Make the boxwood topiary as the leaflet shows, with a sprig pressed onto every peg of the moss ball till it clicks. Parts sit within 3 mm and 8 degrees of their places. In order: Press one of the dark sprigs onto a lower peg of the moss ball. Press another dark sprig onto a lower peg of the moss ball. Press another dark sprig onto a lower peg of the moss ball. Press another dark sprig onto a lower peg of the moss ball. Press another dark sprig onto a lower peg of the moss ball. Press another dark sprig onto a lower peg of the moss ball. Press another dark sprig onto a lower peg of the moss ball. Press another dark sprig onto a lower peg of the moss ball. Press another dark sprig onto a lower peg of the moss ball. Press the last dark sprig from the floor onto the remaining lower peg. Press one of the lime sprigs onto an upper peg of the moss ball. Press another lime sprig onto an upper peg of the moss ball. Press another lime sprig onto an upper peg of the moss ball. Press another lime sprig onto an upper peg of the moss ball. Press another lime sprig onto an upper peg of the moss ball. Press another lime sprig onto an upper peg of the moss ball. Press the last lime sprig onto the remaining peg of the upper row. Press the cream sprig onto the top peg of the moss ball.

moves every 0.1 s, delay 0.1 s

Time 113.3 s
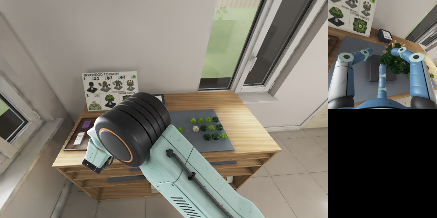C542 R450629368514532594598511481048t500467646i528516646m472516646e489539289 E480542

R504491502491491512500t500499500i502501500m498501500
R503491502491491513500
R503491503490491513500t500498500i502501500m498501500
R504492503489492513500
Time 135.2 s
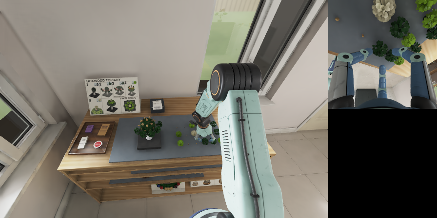C542 R567677380530595509591469527051t500466647i529517646m471517646e546544330 E480542

R501505501501499501500
R502511502
R502514501
R500514501
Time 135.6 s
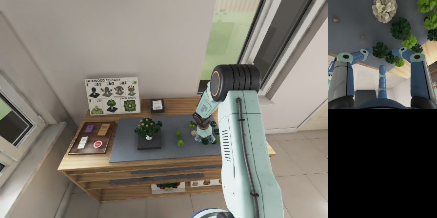C542 R567680381529595510591469528051t500466647i529517646m471517646e546546332 E480542

R500513501
R500511500
R500508500
R499505500
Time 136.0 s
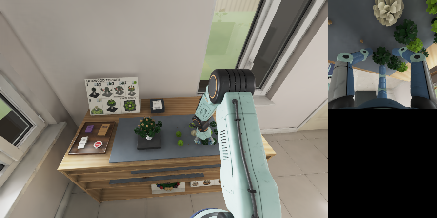C542 R567686381529595509591469528051t500466647i529517646m471517646e546550334 E480542

hold
hold
hold
Rt500505500i496498500m504498500
hold
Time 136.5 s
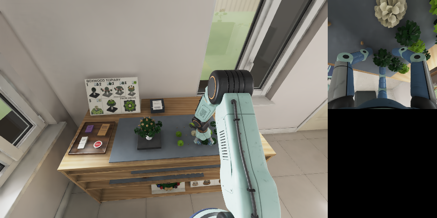C542 R567687381529595510591469528050t500467647i528517646m472517646e546550334 E480542

Rt500505500i496498500m504498500
Rt500505500i496498500m504498500
Rt500505500i496498500m504498500
Rt500505500i496497500m504498500
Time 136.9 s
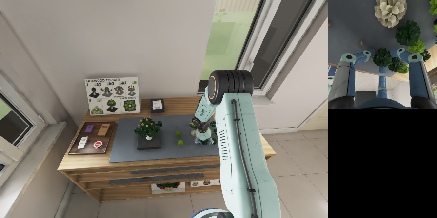C542 R567687381529595510591469528038t500474647i524514646m476514646e546550334 E480542

Rt500501500i500499500m500499500
Rt500503498i496497498m504497498
Rt500506497i493496497m507495497
Rm507496497
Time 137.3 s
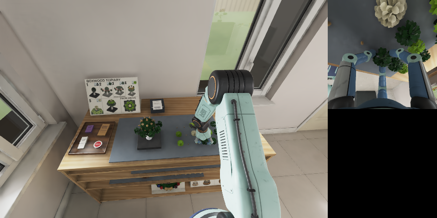C542 R567687381529595510591469528036t500475646i523513646m477513646e546550334 E480542

hold
hold
R500496500t500510497i489493496m512493496
R500493500t500515494i482489491m518490491
R500493500t500516493i480489490m520489490
